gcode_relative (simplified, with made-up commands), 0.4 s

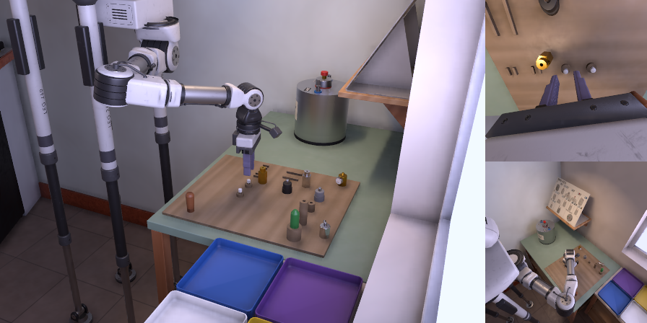R 588 -96 71, 1 0 -100, 17 -99 0, 29. Base. Camera 1095 -1257 741, -37 81 -46, 91 41 0

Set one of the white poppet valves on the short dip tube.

G91 G1 X-1.1 Y0.4 Z-10.4
